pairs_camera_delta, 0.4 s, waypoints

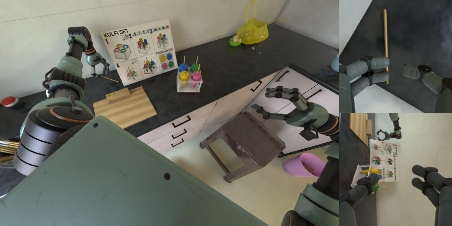R 313 -40 374, -85 -44 29, 0 -55 -84, 52, tips 0 -35 146, 12 34 147, -12 34 147. L -438 -255 752, 0 54 84, -43 76 -49, 18, tips 0 18 130, 12 -17 131, -12 -17 131. Base. Head 32 57. Camera 544, 0 -54 -84

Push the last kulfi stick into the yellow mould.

R: position x=+0 y=+0 z=+0 grip=+1 thumb thumb_x=+0 thumb_y=+0 thumb_z=+0 index index_x=+0 index_y=+0 index_z=+0 middle middle_x=+0 middle_y=+0 middle_z=+0 | L: position x=+2 y=+1 z=+2 rotation rx=-0.1 ry=-0.3 rz=-0.4 thumb thumb_x=+0 thumb_y=+1 thumb_z=+0 index index_x=+0 index_y=+0 index_z=+0 middle middle_x=+0 middle_y=+0 middle_z=+0 | base forward=+0 left=+0 turn_left=+0.0
